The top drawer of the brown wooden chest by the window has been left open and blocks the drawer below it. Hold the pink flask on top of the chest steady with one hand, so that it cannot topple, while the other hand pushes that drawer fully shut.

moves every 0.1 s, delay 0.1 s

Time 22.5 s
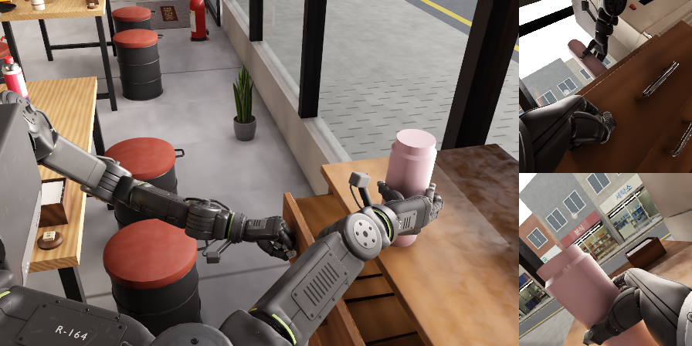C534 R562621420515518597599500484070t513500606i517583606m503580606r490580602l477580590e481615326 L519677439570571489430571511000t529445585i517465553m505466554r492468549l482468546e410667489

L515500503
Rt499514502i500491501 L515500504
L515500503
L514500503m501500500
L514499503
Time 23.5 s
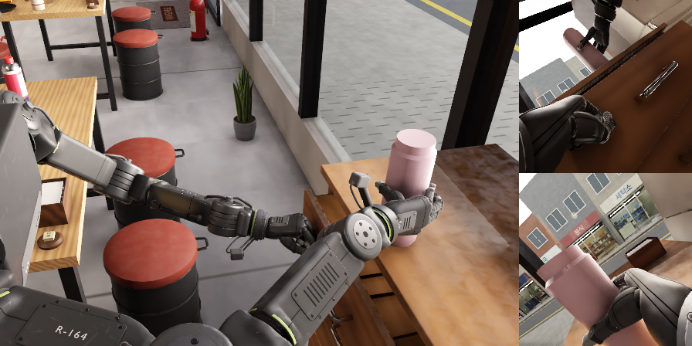C534 R562621420515518597599500484073t512497605i517583606m503580606r490580602l477580590e481615326 L530677441570571489430571511000t529445585i517465553m505466553r492468549l482468546e418664487

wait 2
L501500501
L503500501
L505500502
L506500502
L506500502
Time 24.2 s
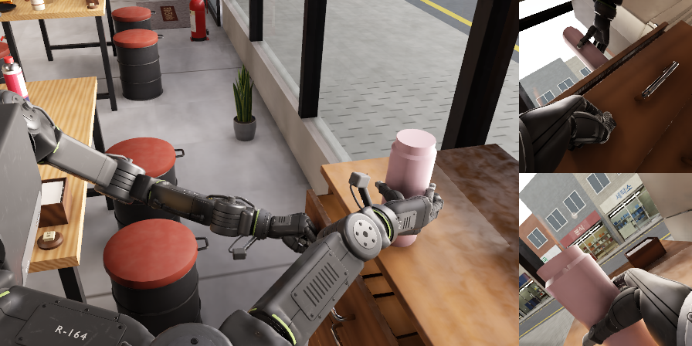C534 R562621420515518597599500484073t512497605i517583606m503580606r490580602l477580590e481615326 L531677441570571489430571511000t529445585i517465553m505466553r492468549l482468546e419664486

L506499502
L505499502
L505499502
Rt501517502i500491501 L505499502m500500501
L505499502
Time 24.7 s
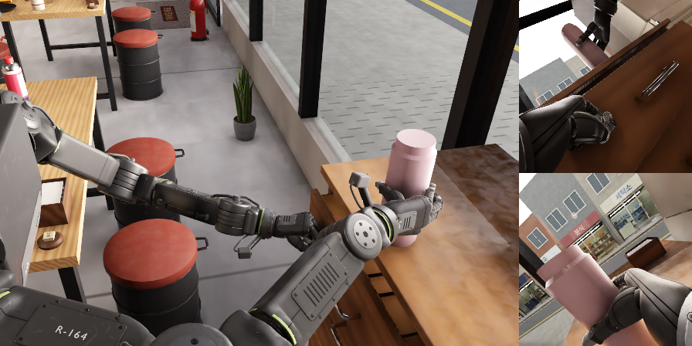C534 R562621420515518597599500484073t512497605i517583606m503580606r490580602l477580590e481615326 L534677442570571489430571511000t529445585i517465553m505466553r492468549l482468546e421663486

L505500501
L505500501
L506500501
L506500502
L506500502
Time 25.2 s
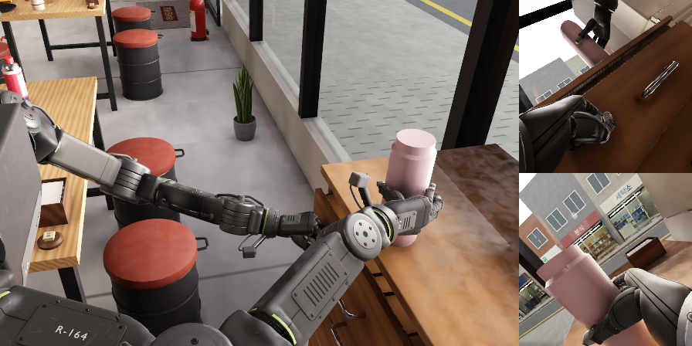C534 R562621420515518597599500484070t513499606i517583606m503580606r490580602l477580590e481615326 L536677443570571489430571511000t529445585i517465553m505466554r492468549l482468546e423662485

L505500502
L505499501
L505499501
L506499502
L506499502
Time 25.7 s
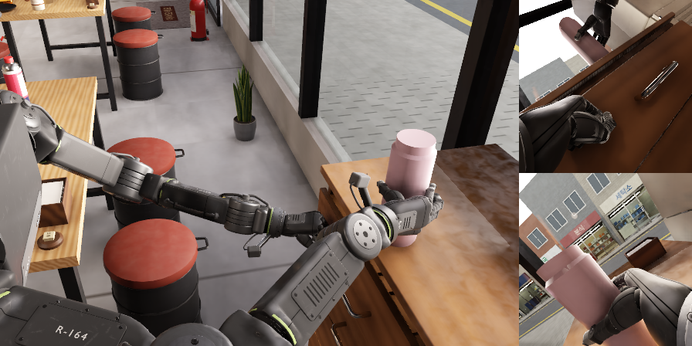C534 R562621420515518597599500484070t513499606i517583606m503580606r490580602l477580590e481615326 L538677443570571489430571511000t529445585i517465553m505466554r492468549l482468546e424662484

L506499501m499500500
L505499501
L505499501
L505499502
L506500502m501500500
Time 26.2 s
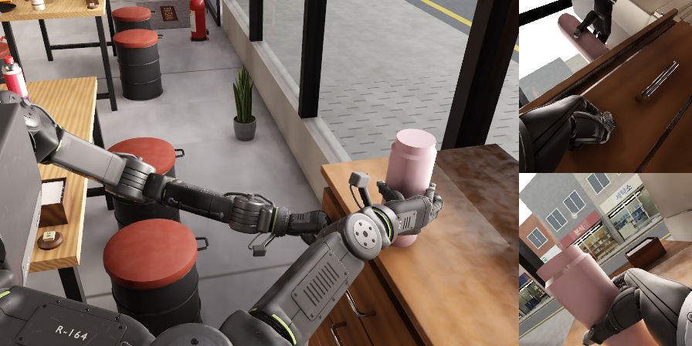C534 R562621420515518597599500484070t512499606i517583606m503580606r490580602l477580590e481615326 L541677444570571489430571511000t529445585i517465553m504467553r492469549l482468546e426661483

L507500502500500500500m501499501
L500500500
L499501501m501499502
hold
Lm501499502r500499502
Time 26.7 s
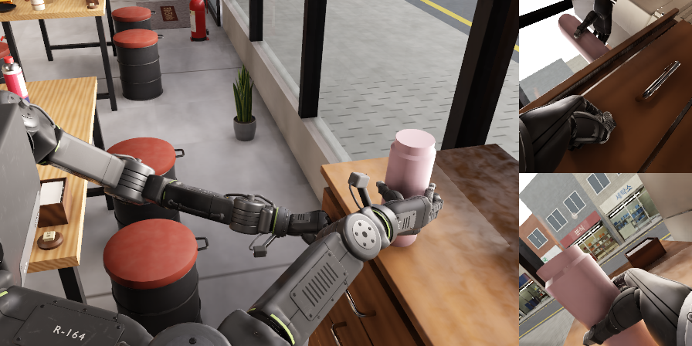C534 R562621420515518597599500484070t513499606i518583606m503580606r490580602l477580590e481615326 L541677444571570490431572511000t529445585i517465553m504467552r492469548l482468546e426662482

Lm500499502
L501500501m500499502r499499502
Lm500499502
L497500500
L491500499m500499502
L483500497m500499502r500500502
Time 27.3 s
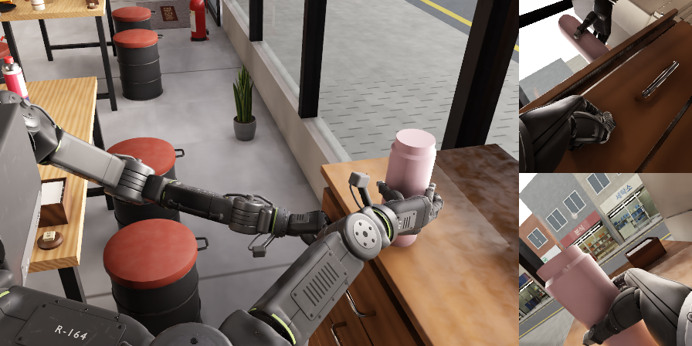C534 R562621420515518597599500484070t513499606i518583606m503580606r490580602l477580590e481615326 L540677444570570490431571511000t529445585i517465553m505466554r491468550l482468546e425662483

L475499496m499500500r501500500
L469499495m500501499
L466499495r500500499
L464499495
L463499496
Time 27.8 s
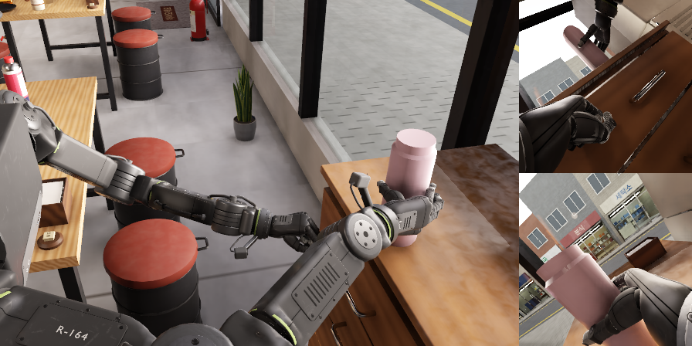C534 R562621420515518597599500484070t513499606i518583606m503580606r490580602l477580590e481615325 L530677442570571489430571511000t529445585i517465553m505466554r492468550l482468546e418665486

L462500497e473505512
L461500498r500500499
L461499499
L462499500
L464499501
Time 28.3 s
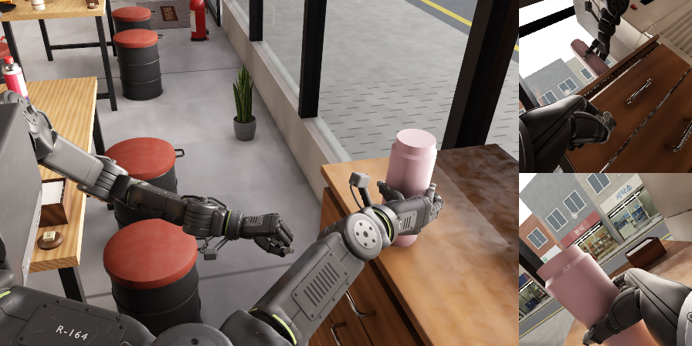C534 R562621420515518597599500484070t513499606i518583606m503580606r490580602l477580590e481615326 L514677441570571489430571511000t529445585i517465553m505466554r492468549l482468546e404667492

L466500501
L469500502
L473499502
L481499502
hold
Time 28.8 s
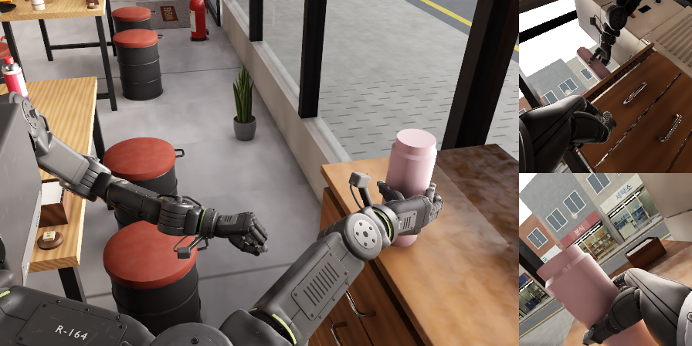C534 R562621420515518597599500484070t513500606i518583606m503580606r490580602l477580590e481615326 L502677442570571489430571511000t529445585i517465553m505466554r492468549l482468546e394668494

hold
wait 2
Rt500509501i500495501
Rt500502500i500499500
Rt500499500i500501500m500501500r500501500l500501500
Rt500499500i500501500m500502500r500502500l500502499
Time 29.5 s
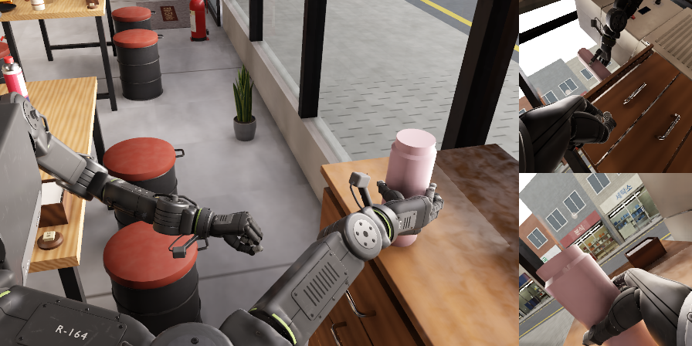C534 R562621420515518597599500484072t513498605i518583606m503580606r490580602l477580590e481615326 L501677442570571489430571511000t529445585i517465553m505466554r492468549l482468546e393668495

Rt500499500i500502499m500503500r500503500
Rt500499500i500503499m500503500r500503500l500503499
Rt500498499i500504498m500503500r500503500l500504498
Rt500499500i500504498
Ri500505498
Ri500504498m500501500
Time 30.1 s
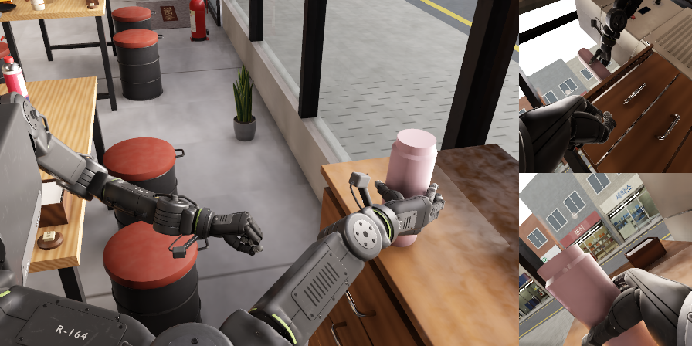C534 R562621420515518597599500484079t513494605i517587605m503585606r490584602l477584588e481615326 L501677442570571489430571511000t529445585i517465553m505466554r492468549l482468546e393668495

Ri500504497
Ri500502499
Ri500501499
hold
Ri500504498
Ri501505498
hold
Ri501503498
Ri500501499
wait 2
Ri500503498
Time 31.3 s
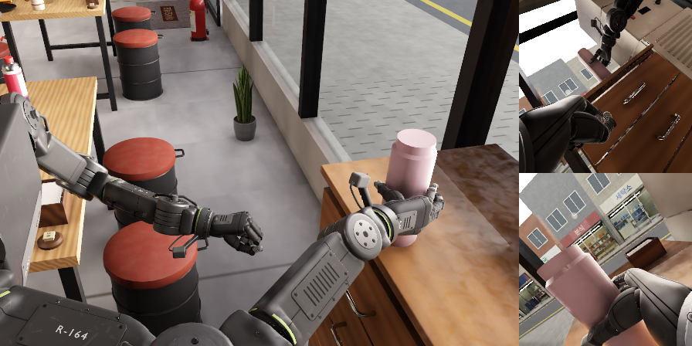C534 R562621420515518597599500484079t513494605i518586605m503585606r490584602l477584588e481615326 L501677442570571489430571511000t529445585i517465553m505466554r492468549l482468546e393668495

Ri500504498
Ri500504497
Ri500504497
Rt500499500i500502499m500503500r500503500l500502499
Rt500497499m500504499r500506500l499504498
Rt500496499i500497502
Rt500494498i500501500m500505498r500505498l500503498
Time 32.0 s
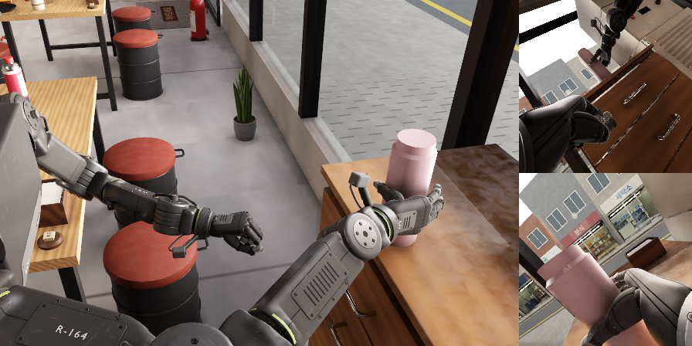C534 R562621420515518597599500484081t513493604i518590604m503588606r490589602l477587586e481616326 L501677442570571489430571511000t529445585i517465553m505466554r492468549l482468546e393668495

Rt500489495i500508496m500509495r500507496l500507495
Rt500490495r500507496
Rr500506497
Rl500503498
hold
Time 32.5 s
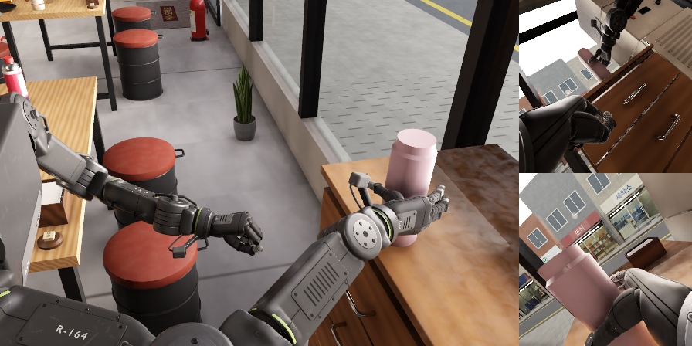C534 R562621420515518597599500484081t513481599i518597600m503597601r489597598l477594582e481616326 L501677442570571489430571511000t529445585i517465553m505466554r492468549l482468546e393668495

hold
Rt500500499
Rt500498498i500503497m500503498r500503498l500503497
Rt500493495i500509493m500509494r500509493l499505496
Rt499492495i500509493m500509494r500509493l498508492
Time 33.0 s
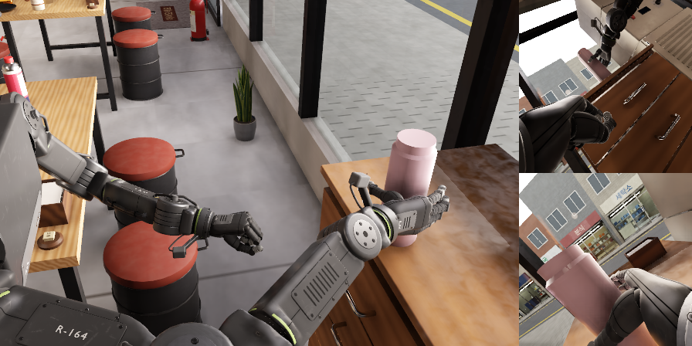C534 R562621420515518597599500484081t513480598i518598599m503599599r489600597l477596579e481616326 L501677442570571489430571511000t529445585i517465553m505466554r492468549l482468546e393668495

Rt500493495m500506495
hold
Rl500501499
Rt500497496i500504497m500504497r500503497l499502497
hold
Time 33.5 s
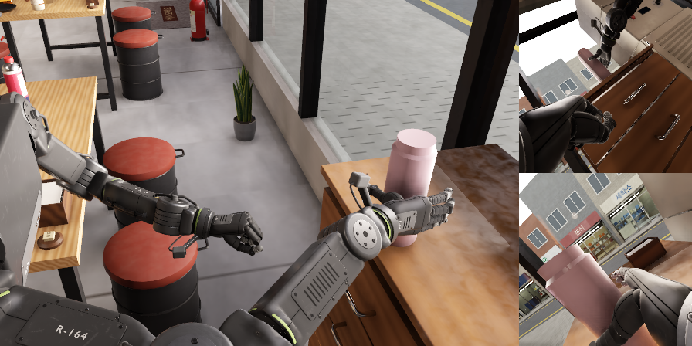C534 R562621420515518597599500484081t513471592i518607592m503608593r489608590l475603572e481616326 L501677442570571489430571511000t529445585i517465553m505466554r492468549l482468546e393668495

hold
Rt500499499r500501499
R498499497
R497498491
R496496483
R494494476
